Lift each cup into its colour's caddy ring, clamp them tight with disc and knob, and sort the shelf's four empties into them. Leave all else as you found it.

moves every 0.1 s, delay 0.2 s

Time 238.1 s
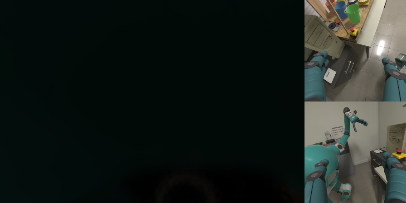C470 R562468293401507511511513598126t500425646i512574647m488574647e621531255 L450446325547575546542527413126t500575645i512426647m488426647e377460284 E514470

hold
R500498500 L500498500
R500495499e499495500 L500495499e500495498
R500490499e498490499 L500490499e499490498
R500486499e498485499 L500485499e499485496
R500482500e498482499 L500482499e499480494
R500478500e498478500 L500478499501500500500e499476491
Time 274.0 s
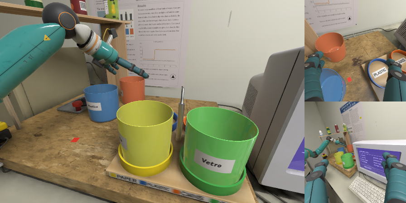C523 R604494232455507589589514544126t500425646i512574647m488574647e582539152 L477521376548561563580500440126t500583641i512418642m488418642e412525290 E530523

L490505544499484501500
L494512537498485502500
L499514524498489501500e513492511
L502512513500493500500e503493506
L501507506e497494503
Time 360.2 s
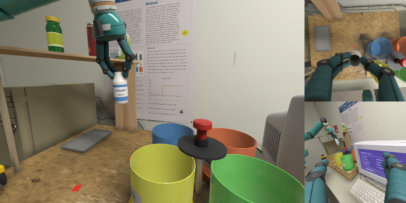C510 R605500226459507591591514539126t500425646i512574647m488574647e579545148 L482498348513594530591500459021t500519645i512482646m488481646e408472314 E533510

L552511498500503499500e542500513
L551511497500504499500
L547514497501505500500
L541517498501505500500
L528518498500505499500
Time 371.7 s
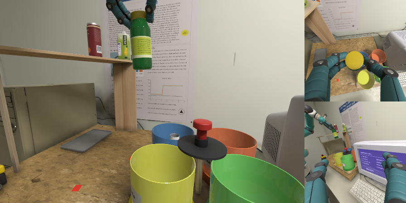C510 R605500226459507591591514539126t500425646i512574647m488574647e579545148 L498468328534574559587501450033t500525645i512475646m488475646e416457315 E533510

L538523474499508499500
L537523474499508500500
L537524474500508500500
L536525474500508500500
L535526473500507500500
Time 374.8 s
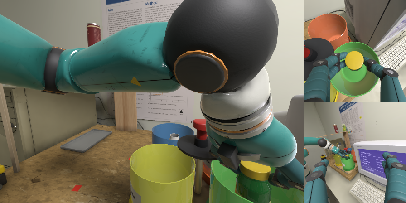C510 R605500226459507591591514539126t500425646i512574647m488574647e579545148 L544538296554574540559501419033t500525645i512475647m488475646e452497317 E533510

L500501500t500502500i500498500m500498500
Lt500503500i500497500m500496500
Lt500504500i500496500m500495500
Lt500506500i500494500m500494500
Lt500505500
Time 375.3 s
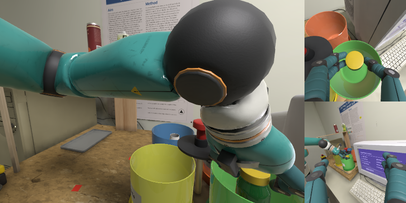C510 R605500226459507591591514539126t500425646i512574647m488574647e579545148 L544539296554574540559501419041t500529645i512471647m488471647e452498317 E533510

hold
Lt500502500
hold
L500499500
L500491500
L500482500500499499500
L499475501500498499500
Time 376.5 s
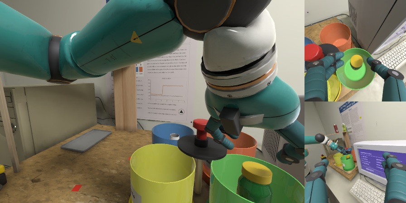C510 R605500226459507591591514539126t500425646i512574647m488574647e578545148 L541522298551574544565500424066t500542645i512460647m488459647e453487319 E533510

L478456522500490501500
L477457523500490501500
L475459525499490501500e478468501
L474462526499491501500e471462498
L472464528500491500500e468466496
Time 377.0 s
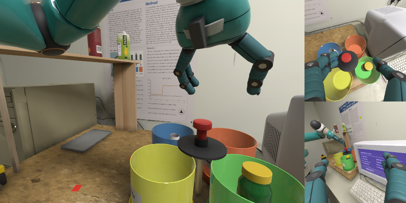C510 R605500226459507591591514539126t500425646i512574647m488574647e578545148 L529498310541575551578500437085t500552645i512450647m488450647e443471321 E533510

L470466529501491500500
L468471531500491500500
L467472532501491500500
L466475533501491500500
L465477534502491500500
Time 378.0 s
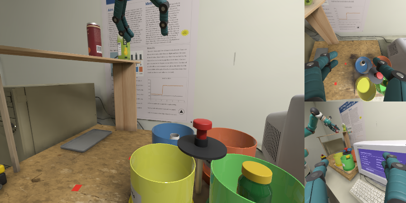C510 R605500226459507591591514539126t500425646i512574647m488574647e579545148 L492467346524573564594500466085t500552645i512450647m488450647e409455312 E533510

L464479533502493500500
L464478533502493499500
L464477532502493499500
L464476532502493500500
L464475531502493500500
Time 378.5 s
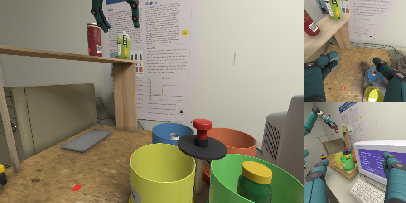C510 R605500226459507591591514539126t500425646i512574647m488574647e579545148 L472456364515571568598499479085t500552645i512450647m488450647e401452307 E533510

L464475530501493500500
L464473530501493501500
L465474531502493501500
L465475531502492500500
L467479532502491500500
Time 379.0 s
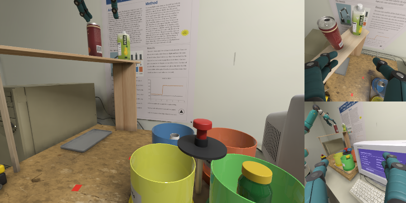C510 R605500226459507591591514539126t500425646i512574647m488574647e579545148 L452442381506570571600500491085t500552645i512450647m488450647e403449307 E533510

L470485531502490500500
L480495526502490501500
L489502518502491501500
L496503509
L499501503
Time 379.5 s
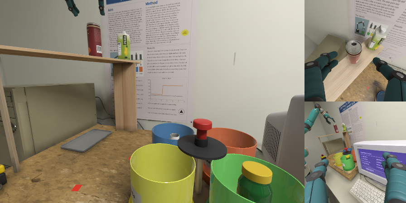C510 R605500226459507591591514539126t500425646i512574647m488574647e579545148 L437434397494569572600500508085t500552645i512450647m488450647e411446309 E533510

hold
hold
hold
L501504504t500493500i500505500m500505500
L501508508
L500512512i500505500m500505500
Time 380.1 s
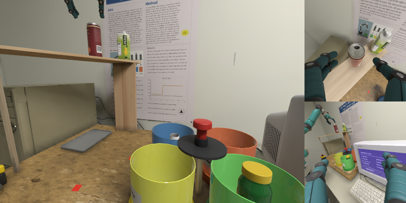C510 R605500226459507591591514539126t500425646i512574647m488574647e579545148 L436435398492568573599500511085t500552645i512450647m488450647e411446310 E533510

L500514515t500500501i500501500m500501500
L499516515t500497500i500503500m500504500
L499516514t500499500i500505500m500505500
L499514512t500498500m500505500
L500510509t500495500i500505500m500505500
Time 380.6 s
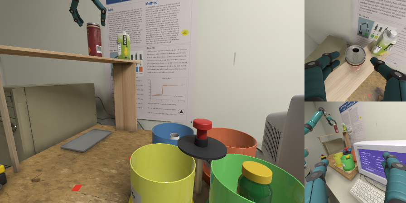C510 R605500226459507591591514539126t500425646i512574647m488574647e579545148 L436442405492568573599500511072t500545646i512455647m488456647e413449311 E533510

L500505504i500505500m500505500
Lt500495500i500505500m500505500
Lt500495500i500505500m500505500
L500500500t500495500i500505500m500505500
Lt500495500i500505500m500505500
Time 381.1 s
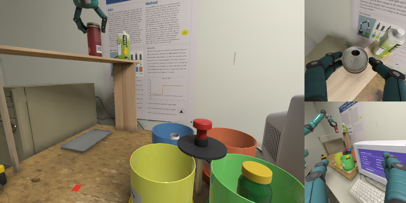C510 R605500226459507591591514539126t500425646i512574647m488574647e579545148 L436446408492568573599500511059t500539646i512463647m488463647e413450312 E533510

Lt500499500i500505500m500501500
Li500501500
Lt500495499i500503499m500504499
Lt500490498i500506499m500507499
Lt500487498i500508499m500509499
Li500508499
Li500509499m500510499
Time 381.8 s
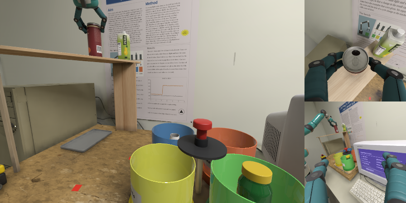C510 R605500226459507591591514539126t500425646i512574647m488574647e579545148 L436446409492568573599500511051t500535645i512467646m488466646e413450312 E533510

L500499500t500489498i500509498
L500493500
L501487500500501500500
L505488497500502500500
L512491493500503500500
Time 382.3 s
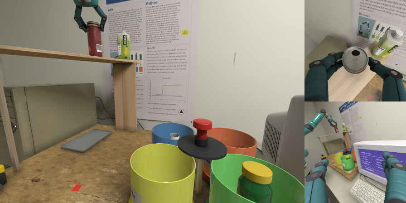C510 R605500226459507591591514539126t500425646i512574647m488574647e579545148 L436443409493568573600500510050t500534645i512468646m488467647e415448312 E533510

L523494487500504500500
L534497481500504500500
L541499476500505500500
L545501474500506500500
L546505473499505500500
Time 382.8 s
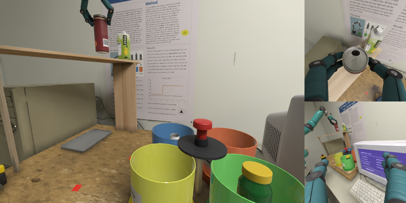C510 R605500226459507591591514539126t500425646i512574647m488574647e579545148 L451440400498568573600500502050t500534645i512468646m488467647e416448312 E533510

L546509473499505500500
L545514474500506499500
L544517474500506499500
L542521475499505500500
L542524475499505500500
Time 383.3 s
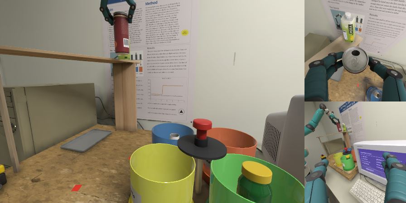C510 R605500226459507591591514539126t500425646i512574647m488574647e579545148 L476446385506568573600500492050t500534645i512468646m488467647e419451314 E533510

L540526475499506500500
L539528476500506500500
L538529476500505500500
L538531476499505500500
L538530476499506500500
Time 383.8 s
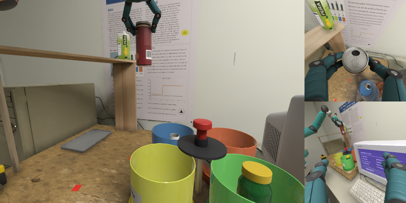C510 R605500226459507591591514539126t500425646i512574647m488574647e579545148 L498460372513568572598500483050t500534645i512468646m488467647e426457318 E533510

L539529476500506500500
L539528475500505500500
L539527475499505499500
L539527474499505499500
L540525473500505500500
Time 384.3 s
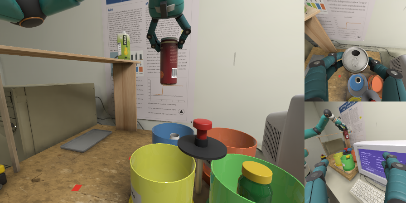C510 R605500226459507591591514539126t500425646i512574647m488574647e579545148 L519476358520568570596500473050t500534645i512468646m488467647e438464320 E533510

L541524473500506500500
L541522473500506500500
L540522472500506500500
L539523472500506500500
L535525476500506500500
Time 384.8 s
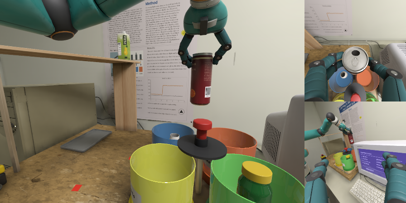C510 R605500226459507591591514539126t500425646i512574647m488574647e579545148 L542489343527569568593500463050t500534645i512468646m488467647e456470320 E533510

L528527481500507500500
L517523488500506499500
L508518494500505499500
L502510498
hold
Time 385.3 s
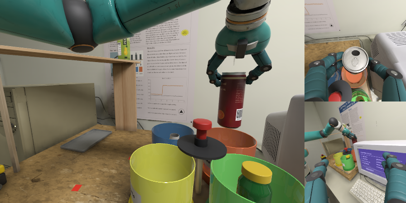C510 R605500226459507591591514539126t500425646i512574647m488574647e579545148 L554502334534568565588500453050t500534645i512468646m488467647e464476318 E533510

L500500500
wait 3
L500508500
L500519500
L500530500
L500536500
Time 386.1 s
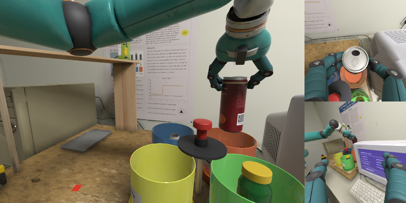C510 R605500226459507591591514539126t500425646i512574647m488574647e579545148 L555505334535568564588500453050t500534645i512468646m488467647e464479318 E533510

L500540499
L500539499
L500532500
L500524500
L500518500
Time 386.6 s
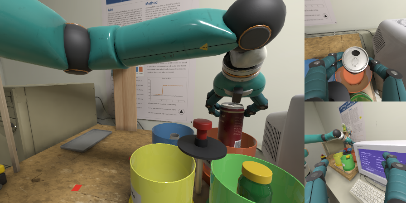C510 R605500226459507591591514539126t500425646i512574647m488574647e579545148 L555525334534568564588500453050t500534645i512468646m488467647e463489317 E533510

L500515500
L500513500
L500512499t500492498i500506499m500507498
L500508500t500497500i500502500m500503500
L500504501t500501500i500499500m500499500
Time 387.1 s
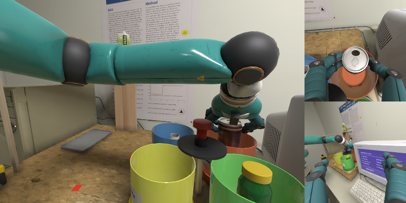C510 R605500226459507591591514539126t500425646i512574647m488574647e579545148 L555534334535568564588500453050t500534645i512468646m488467647e462494316 E533510

Lt500502500i500498500m500498500
Lt500503500i500497500m500497500
Lt500504500i500496500m500496500
Lt500506500i500493500m500493500
hold
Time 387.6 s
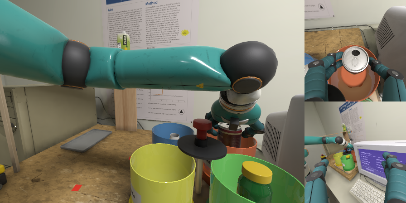C510 R605500226459507591591514539126t500425646i512574647m488574647e579545148 L555536334535568564588500453056t500538646i512465647m488464647e462494316 E533510

Lm500497500
Li500498500
hold
L500499500
L500492500
L500484500
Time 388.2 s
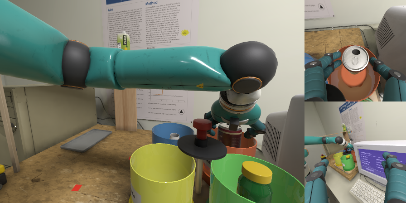C510 R605500226459507591591514539126t500425646i512574647m488574647e579545148 L555536334535568564588500453068t500543646i512459647m488458647e462494316 E533510

L499476500500499500500
L498471501500498500500t500504500i500496500m500496500
L493468507501498500500t500509500i500491500m500491500
L485469514501497500500
L477469521500496500500i500494500
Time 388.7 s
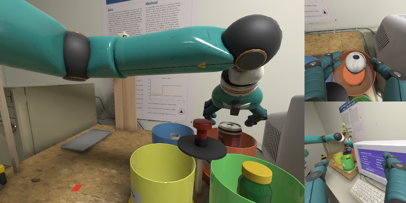C510 R605500226459507591591514539126t500425646i512574647m488574647e579545148 L554524335534568565589500454072t500545646i512457647m488456647e462487317 E533510

L473469525500496500500
L470469528501496500500
L469470528501496500500
L469470528500496500500
L469470528500496500500
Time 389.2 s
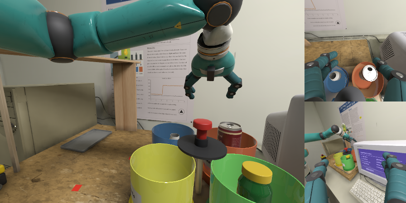C510 R605500226459507591591514539126t500425646i512574647m488574647e579545148 L540507347529567568592500461085t500552646i512449647m488450647e449477321 E533510

L469471529501496499500
L470471529502496499500
L469471528502496500500
L469471528502496500500
L469471528502496499500
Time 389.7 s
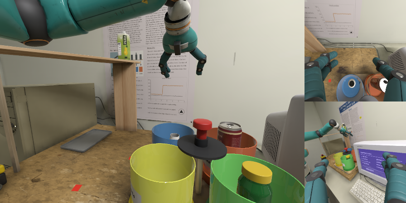C510 R605500226459507591591514539126t500425646i512574647m488574647e579545148 L523491363525565571594500467085t500552646i512449647m488450647e435469320 E533510

L469471528502497499500
L469470528502497500500
L469471528503496500500
L469471528503496499500
L469470528502496499500
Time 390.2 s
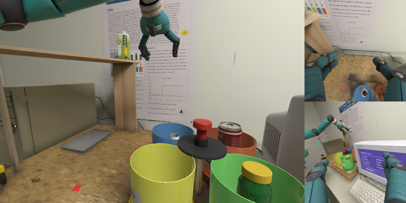C510 R605500226459507591591514539126t500425646i512574647m488574647e579545148 L506474379520563575596500474085t500552646i512449647m488450647e424462318 E533510

L469469527502497500500
L469470526503497500500
L468469527503497500500
L469469526502497500500
L469468526502497499500
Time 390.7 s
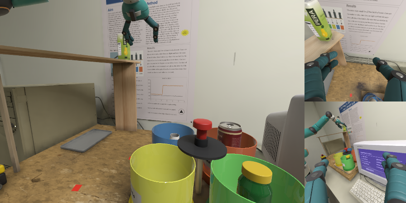C510 R605500226459507591591514539126t500425646i512574647m488574647e579545148 L488458394516559579598500480085t500552646i512449647m488450647e420456316 E533510

L469468525502497499500
L469469526503497500500
L470471527503497500500
L472477528503497500500
L477484528503496500500
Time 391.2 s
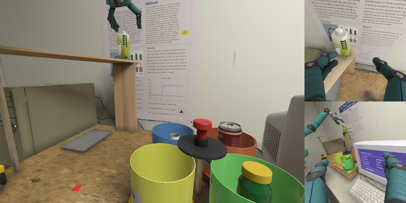C510 R605500226459507591591514539126t500425646i512574647m488574647e579545148 L471441408513556582599500485085t500552646i512449647m488450647e423450315 E533510

L486495523503496500500
L494503516502497500500
L498504508
L499501503
hold
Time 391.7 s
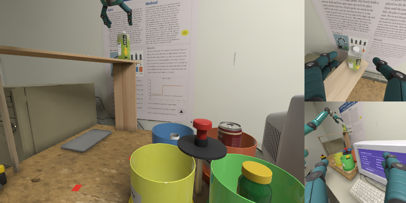C510 R605500226459507591591514539126t500425646i512574647m488574647e579545148 L462437420508554584600500490085t500552646i512449647m488450647e430447316 E533510

hold
hold
L501504504t500493500i500505500m500504500
L502508509
L503512514t500495500m500504500
L503514517i500505500m500505500
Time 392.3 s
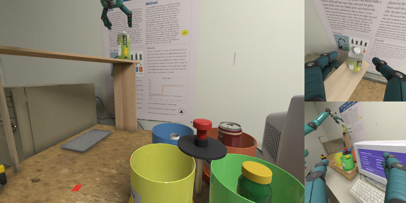C510 R605500226459507591591514539126t500425646i512574647m488574647e579545148 L463438422508553584600500490078t500547646i512452647m488452647e431447316 E533510

L503516517
L502516517t500499500i500505500m500505500
L501513514t500498500i500505500m500505500
L501509510t500497500i500505500m500505500
L501505505t500496500i500505500m500505500
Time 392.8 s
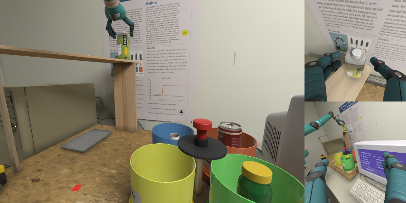C510 R605500226459507591591514539126t500425646i512574647m488574647e579545148 L464446431508553584600500490069t500545646i512459647m488459647e441448317 E533510

Lt500495500i500505500m500505500
Lt500495500i500505500m500505500
Lt500495500i500505500m500505500
Lt500495500i500505500m500505500
Lt500495500i500505500m500505500
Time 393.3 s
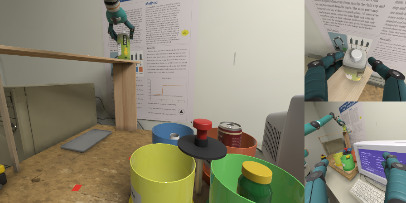C510 R605500226459507591591514539126t500425646i512574647m488574647e579545148 L464448432508553584600500490056t500538646i512466647m488466647e444447317 E533510

Lt500495500i500505500m500505500
Lt500500499i500505500m500501500
Lt500501500i500505500
Lt500498499i500501499m500502499
Lt500493499i500502499m500504499
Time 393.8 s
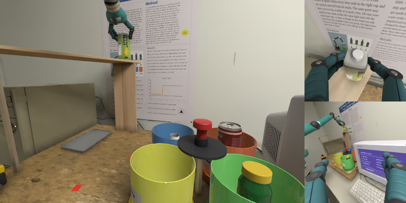C510 R605500226459507591591514539126t500425646i512574647m488574647e579545148 L464448432508553584600500491050t500537645i512472647m488468647e444447317 E533510

Lt500489499i500504499m500507499
L500499500t500489499i500506499
L500494500501501500500m500508499
L500489500501502500500t500491498m500509498
L501488498500504500500
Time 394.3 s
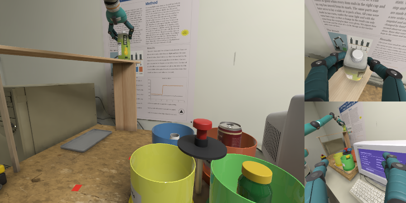C510 R605500226459507591591514539126t500425646i512574647m488574647e579545148 L464447432509553585599500490047t500534646i512472647m488468647e444447316 E533510

L504491494499507500500
L507495489500509500500
L510498483500510500500
L513499478500511500500
L518499471500513500500
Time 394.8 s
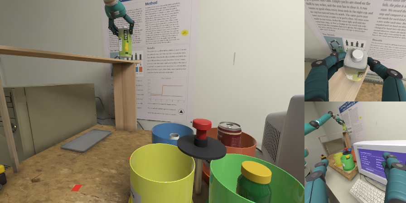C510 R605500226459507591591514539126t500425646i512574647m488574647e579545148 L467442428520553583597500477047t500534645i512472647m488469647e437448317 E533510

L523502462499516500500e466518499
L525507457499518500500
L524512456499519499500
L521516455499519499500
L519520456499518500500
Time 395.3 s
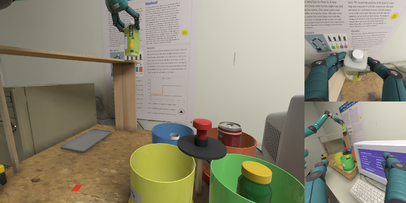C510 R605500226459507591591514539126t500425646i512574647m488574647e579545148 L480445407542552574587500450047t500534645i512472647m488469647e418457316 E533510

L517524456499517500500
L516526456499516499500
L514528457499515499500
L512529458499515500500
L512530458499515500500
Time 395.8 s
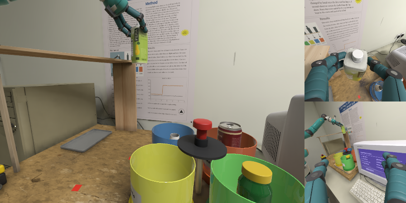C510 R605500226459507591591514539126t500425646i512574647m488574647e579545148 L489457383562552558568500427047t500534645i512472647m488469647e401463309 E533510

L512530458500515500500
L511529457500514500500
L511527456499513500500
L511526456499512499500
L511525456499512499500
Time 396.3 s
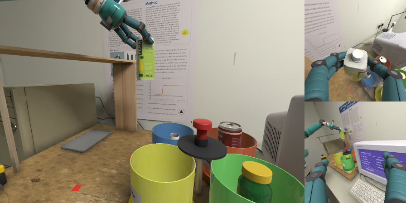C510 R605500226459507591591514539126t500425646i512574647m488574647e579545148 L496473359575553540547501412047t500534645i512472647m488469647e389464301 E533510

L511523455499511500500
L512522454500511500500
L512521453500510500500
L511521453499509500500
L510521453499510500500
